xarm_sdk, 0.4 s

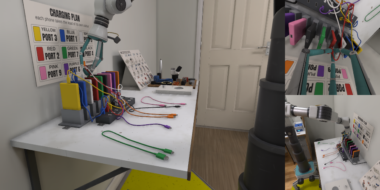R 680 -127 183, 25 21 -94, 8 97 23, 0, tips 0 -8 193, 3 4 199, -3 4 199. Base. Camera 214 562 286, 30 -92 -25, -95 -30 -2
arm.set_servo_cartesian([680.4, -127.3, 182.7, 166.1, 13.2, 172.2])
arm.set_gripper_position(0)
arm.move_thumb(0.0, -7.6, 193.4)
arm.move_index(3.1, 3.9, 199.2)
arm.move_middle(-2.8, 4.0, 199.5)
base.move(0.0, 0.0, 0.0)

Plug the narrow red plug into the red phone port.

arm.set_servo_cartesian([680.7, -128.4, 176.1, 165.2, 12.1, 175.2])
arm.set_gripper_position(330)
arm.move_thumb(0.0, 20.6, 181.6)
arm.move_index(-42.9, -24.8, 165.2)
arm.move_middle(44.0, -24.9, 165.5)
